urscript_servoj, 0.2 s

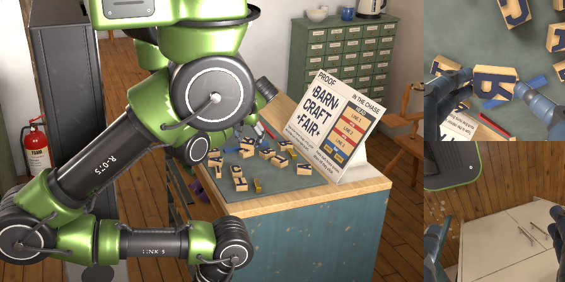R joints 10 -58 142 -1 -107 -3, 108 -225 96, 27 -3 -96, 96 -11 27, 126, tips 0 -75 146, 12 74 147, -12 74 147. L joints 29 9 97 -42 -103 -76, 448 517 111, 19 17 -97, -75 66 -3, 45, tips 0 31 145, 12 -31 147, -12 -31 147. Torso joints 755. Base. Camera -107 -836 876, 26 85 -47, 95 -30 -1
servoj([0.1712, -1.0196, 2.4702, -0.0231, -1.8741, -0.0562]) # right
rq_move(0) # right
set_thumb([0.000, -0.075, 0.146]) # right
set_index([0.012, 0.074, 0.147]) # right
set_middle([-0.012, 0.074, 0.147]) # right
servoj([0.5074, 0.1498, 1.6987, -0.7329, -1.8052, -1.3239]) # left
rq_move(164) # left
set_thumb([0.000, 0.031, 0.145]) # left
set_index([0.012, -0.031, 0.147]) # left
set_middle([-0.012, -0.031, 0.147]) # left
set_torso([0.755])
set_base([0.000, 0.000, 0.0000])

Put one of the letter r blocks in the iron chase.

servoj([0.1696, -1.0195, 2.4702, -0.0224, -1.8743, -0.0546]) # right
servoj([0.5451, 0.1523, 1.7225, -0.6954, -1.8592, -1.0692]) # left
rq_move(194) # left
set_thumb([0.000, 0.020, 0.143]) # left
set_index([0.012, -0.022, 0.145]) # left
set_middle([-0.012, -0.022, 0.145]) # left
